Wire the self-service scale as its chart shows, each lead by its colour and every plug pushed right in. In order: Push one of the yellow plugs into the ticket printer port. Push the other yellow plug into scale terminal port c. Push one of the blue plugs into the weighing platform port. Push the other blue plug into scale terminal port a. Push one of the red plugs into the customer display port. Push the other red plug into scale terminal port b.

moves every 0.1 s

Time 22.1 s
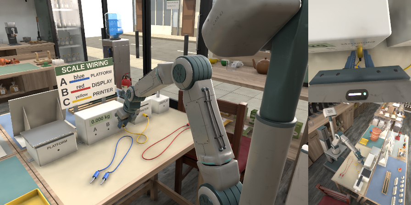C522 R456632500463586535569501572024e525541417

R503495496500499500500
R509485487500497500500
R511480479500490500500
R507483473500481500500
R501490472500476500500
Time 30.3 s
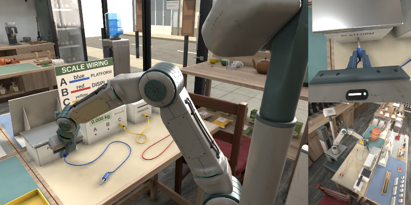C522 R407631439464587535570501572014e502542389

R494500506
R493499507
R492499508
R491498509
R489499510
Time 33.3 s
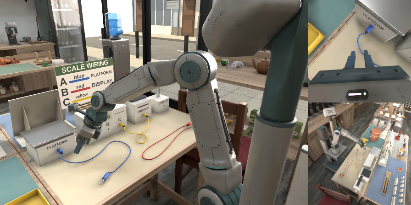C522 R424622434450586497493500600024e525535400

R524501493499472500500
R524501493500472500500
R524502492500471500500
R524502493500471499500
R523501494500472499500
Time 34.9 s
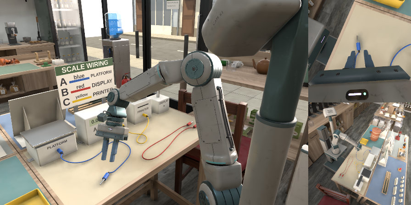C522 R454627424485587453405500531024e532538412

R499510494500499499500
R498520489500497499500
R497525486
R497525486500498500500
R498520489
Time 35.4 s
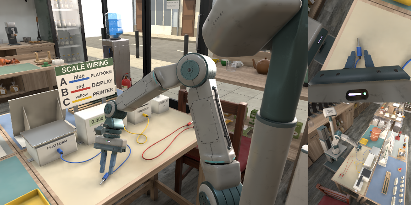C522 R452638418488587452404501527024e529540416

R499513493
hold
R501502498
R501502498500500500476
hold
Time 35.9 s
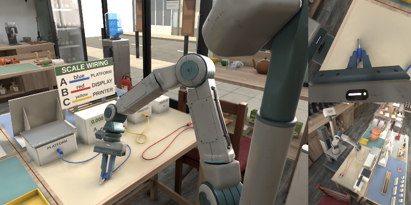C522 R453640417487587452404500527013e528540416

R500502499
hold
R499496500500501500500
R499485502500503500500
R499476505500507500500
R498473509500510500500
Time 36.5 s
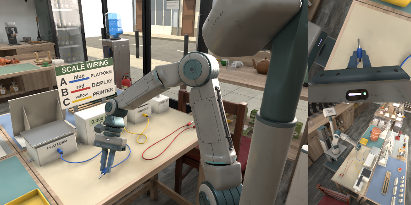C522 R452633418484587453406500534013e530538413

R498480509499509500500
R499491505499505500500
hold
hold
hold
R499497508501507500500
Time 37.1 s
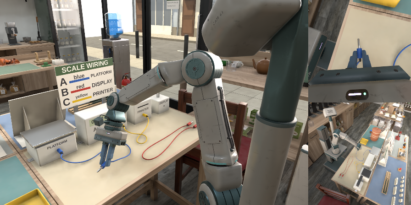C522 R451629420481587454408501540013e531537410

R499494516501515500500
R498492520500521500500
R497493521500524500500
R496493521500526500500
R497493520500527501500
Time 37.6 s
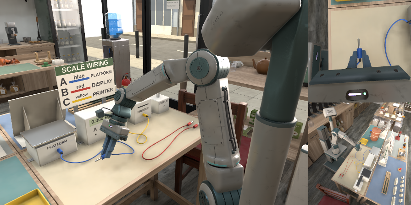C522 R450626429467587463427501568013e535534405

R497494521500527501500
R497495521500527500500
R497497521500527500500
R497498521501526500500
R497501522501526500500
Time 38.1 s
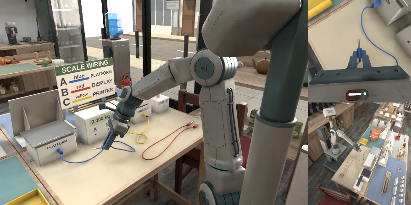C522 R448623441452587486473500596013e536532398

R497503522500527500500
R498504522500527500500
R497504522501527500500
R497505522501527500500
R497505521500527500500
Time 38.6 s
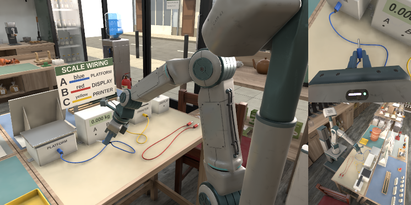C522 R447626453451587512523500597013e535532397

R495506520500527500500
R493507519501526500500
R493508517501524500500
R493507514500522501500
R492506512500516501500
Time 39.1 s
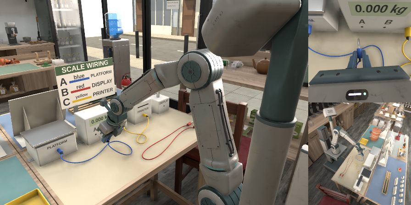C522 R443629463461586532564500577013e527534398

R492506511500509500500
R495504508500504500500
hold
hold
hold
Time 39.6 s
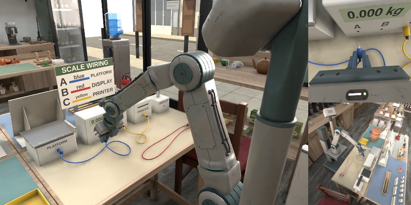C522 R441631466464586536570500571013e523535399

R496500503
R493500507499500500500
R492501508
R494501508
R494501506
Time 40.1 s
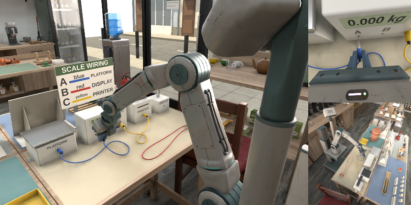C522 R438631469464587535570501571013e520537402

R494500506
R494500507
R494499507
R491500508
R491500508
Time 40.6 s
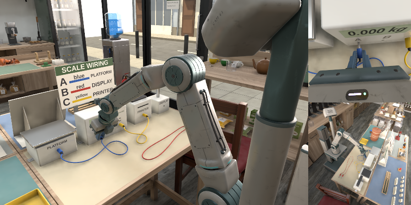C522 R435631472464587535570501571013e517539405

R489500510
R489500509
R489500510
R491500509
hold
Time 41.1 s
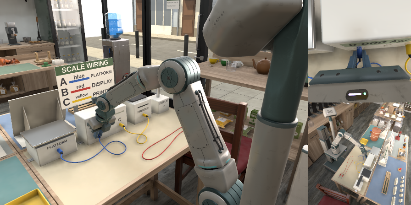C522 R432631475465587534570500571013e515541408

hold
R496501502
R499502499
hold
hold
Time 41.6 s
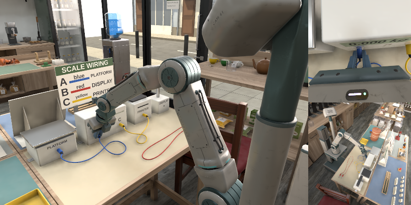C522 R432631475464586535570500571013e515540407

hold
R499501500500500500514
R499501500500500500511
hold
hold
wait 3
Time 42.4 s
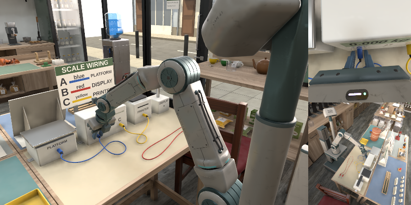C522 R431632475464587535570500571024e515540407

hold
R506495496
R515486491500501500500
R528479492500505500500
R541480501500513500500
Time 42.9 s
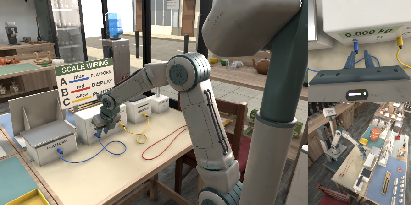C522 R440625473466586537574500567024e520537402

R550486510500519499500
R554493516499522499500
R557498520499522500500
R560499524500523500500
R561499525500523499500
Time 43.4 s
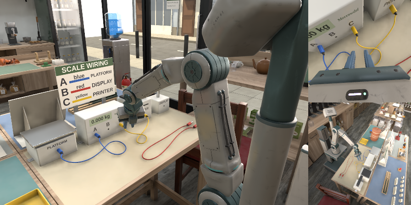C522 R471622483483587547595501532024e530533395

R560501526500523499500
R559501525500523500500
R557500524500523500500
R555500524500522499500
R555501525500522499500
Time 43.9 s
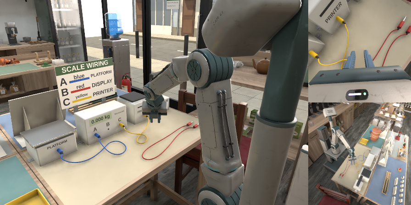C522 R501623497504587549600500491024e533532396

R556502525500523499500
R557503525500523500500
R556503524500522500500
R555502523501521499500
R547505520501518499500
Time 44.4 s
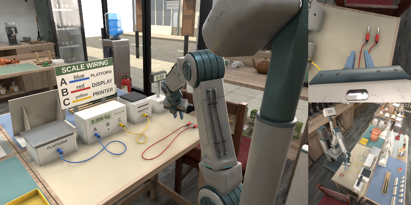C522 R531624510524587544587500452024e531535405

R535511516500512500500
R521511511500506500500e501505515
R509505505
hold
hold
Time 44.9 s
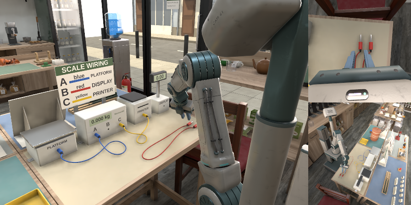C522 R539627514528587541583500445024e531537411

hold
R505509505500504500500
R509519510500508500500
R510525512500508500500
R510523511500506500500
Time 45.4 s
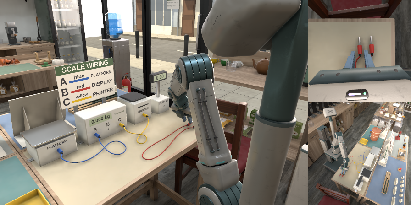C522 R542635517531587539577500437024e528541417

R509518508
R506513506500501500500
R502506503
R500502501
hold
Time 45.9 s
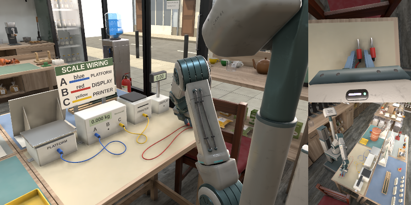C522 R544640519532587538576500435024e526543422

R500501500500500500476
hold
hold
hold
R501496500500499500500
R501485502500497500500
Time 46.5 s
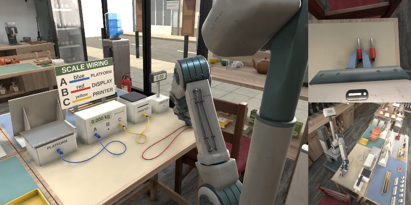C522 R544639520532587538577500436013e527543422

R499477504500493500500
R497475507500489500500
R497482507500490500500
R498491504
hold
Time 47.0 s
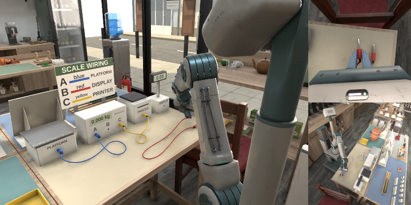C522 R543630522526587542585500447013e531540419

hold
hold
R495498507500493500500
R490497514500485500500
R489498518500479500500
R488499520500475500500
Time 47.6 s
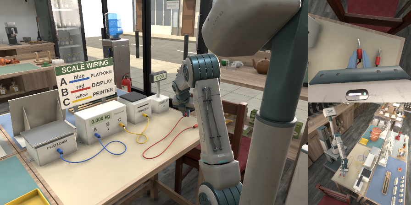C522 R540629527518587546593500464013e534541420

R488498521500473500500
R488497522500472501500
R488498520500472501500
R488499518500473500500
R486499518501473500500
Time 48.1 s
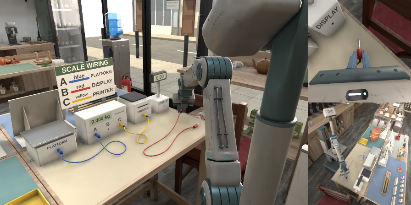C522 R533628538494587549599500513013e546544428

R486500518501472501500
R486502517500472501500
R486502515500473500500
R487503514500475500500
R489504513500478500500
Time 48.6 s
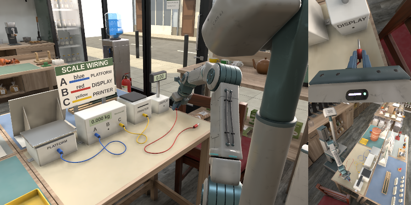C522 R526629547471587540581500559013e558554440

R490506511500485501500
R490505509501491501500
R494502505501496500500
hold
hold
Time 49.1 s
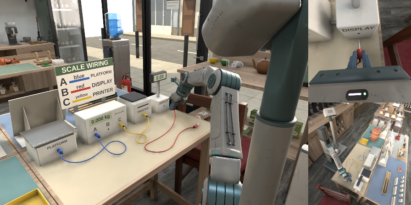C522 R522631551464587535570500572013e560560446

R500500500
hold
R499502503
R498503506
R496503507
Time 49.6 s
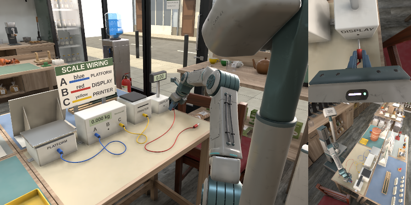C522 R521632552464587535570500571013e559561447

R495501506
R494499505500499500500
R494500505
R494500507
R493499507
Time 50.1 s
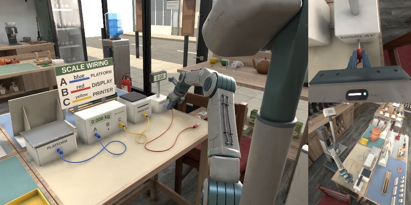C522 R518631555464587534569501572013e557564450

R490499510
R489501510500501500500
R490500509
R491500510
R491500510
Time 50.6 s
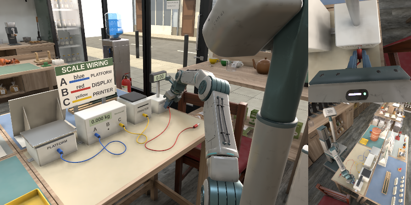C522 R514631559464587533569501572013e553568454

R492501508
R495501506
hold
hold
R500501502
R503502499
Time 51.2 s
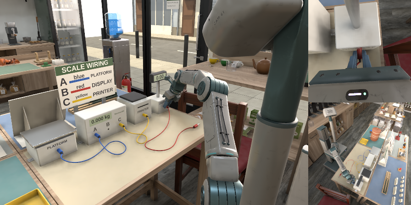C522 R514631560465587533570501572013e553569454

R503502498
hold
hold
R502501499499500500515
R503501499499500500511
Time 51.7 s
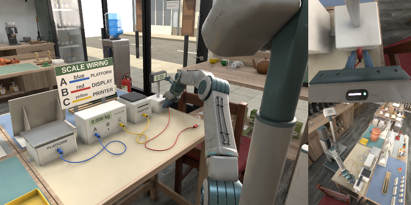C522 R514632560464587534570501571028e553568454

hold
R500500499
R500498498
R507490492500502499500
R515481485500506500500
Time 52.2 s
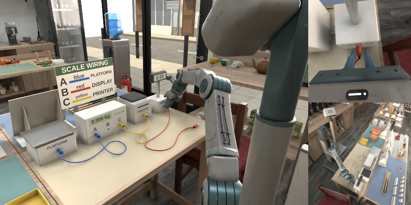C522 R517629557465587535572500570024e554566452

R519480477500514500500
R520486471500522500500
R519491467500527500500
R519495465500528499500
R519498464499528499500
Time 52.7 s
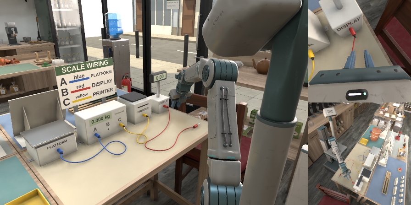C522 R527623541484587547595500533024e551547432

R519499464500528500500
R519499464500528500500
R519500464499528500500
R519501464499528500500
R519501464499527499500
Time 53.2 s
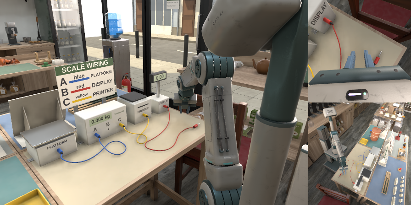C522 R538623521508587549598501481024e541537414

R518503466499527499500e493493479
R519505470500526499500
R518509477500522499500
R514511484499516500500
R509508493499508500500
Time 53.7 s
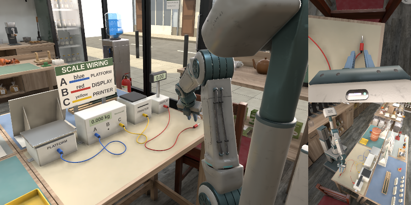C522 R547627508527587542584500446024e538535407

R504503498
hold
hold
R502509503500505500500
R505518506500509500500
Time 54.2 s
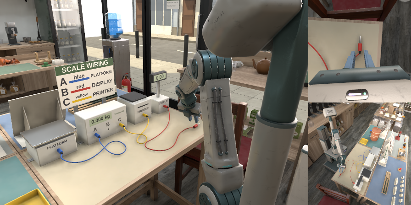C522 R548630509529587540581500441024e537535408

R507523509500510500500
R508522509500508500500
R507520508500505500500
R505516506
R503508502
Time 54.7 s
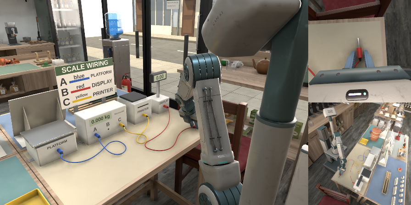C522 R551640513533587537575500434024e533540418

hold
R502503501500500500476
hold
hold
R501503500
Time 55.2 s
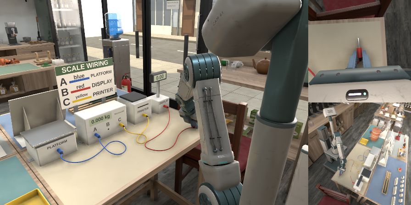C522 R551640513533587537575500434014e533540418

R501497500500498500500
R500486499500496500500
R497477497500493500500
R492475496500490500500
R492481497500491500500
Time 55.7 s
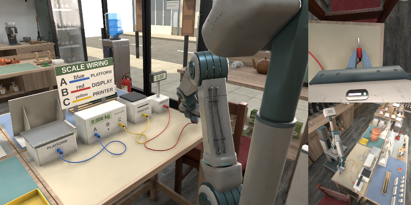C522 R549631512528587541582500443014e537537412

R496491498500495500500
hold
R500500500
hold
R491495497500497500500
R474488491500492500500
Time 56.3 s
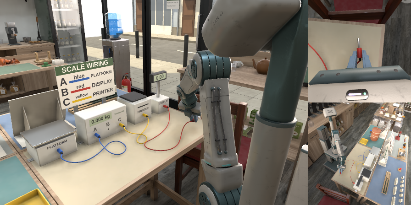C522 R548629511526587542584500446014e538536409

R458484484500486500500
R447485480500480500500
R444489478500477500500
R442494478500476500500
R443498477500476500500
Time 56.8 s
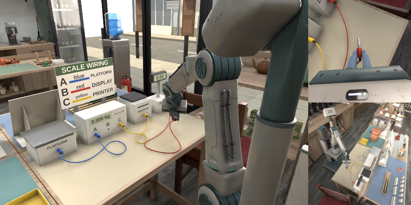C522 R521623500510587549598500480014e539532397

R444501477499475500500
R444501477499475501500
R443502476500475501500
R442501474500475501500
R443500474500476500500
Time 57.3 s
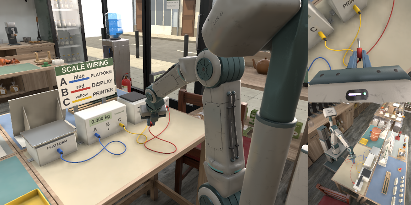C522 R490623487487587548597500526014e538531392

R445501475500476500500
R445502475500475501500
R446506480500476501500
R448514490500478500500
R457518501499483500500
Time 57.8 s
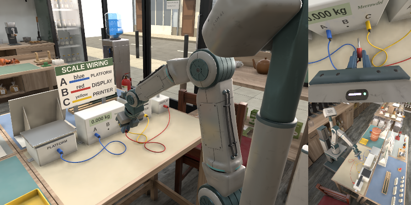C522 R464625476469587540579500561014e532533397

R471515508499490501500
R484509509
R494504505
hold
hold
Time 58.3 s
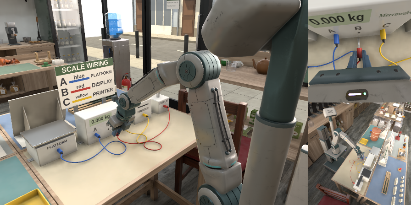C522 R452631479464587535570501571014e528536405

hold
R500501504
R499502506501500499500
R497502507
R495500506
